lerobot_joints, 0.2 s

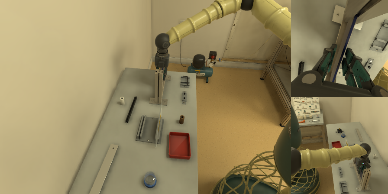R joints 114 49 50 97 104 68 -62, 781 -345 101, 1 0 -100, -98 -18 -1, 26. Torso joints 630. Base. Camera 530 510 799, 28 -65 -71, -93 -36 -3
{"j1.pos": 114.2, "j2.pos": 49.5, "j3.pos": 50.3, "j4.pos": 96.5, "j5.pos": 103.9, "j6.pos": 67.8, "j7.pos": -61.7, "grip.pos": 23, "t1.pos": 630.1, "forward.pos": 0.0, "left.pos": 0.0, "turn_left.pos": 0.0}

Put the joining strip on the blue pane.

{"j1.pos": 114.2, "j2.pos": 49.5, "j3.pos": 50.3, "j4.pos": 96.5, "j5.pos": 103.8, "j6.pos": 67.8, "j7.pos": -61.7, "grip.pos": 23, "t1.pos": 630.1, "forward.pos": 0.2, "left.pos": 0.0, "turn_left.pos": 0.0}
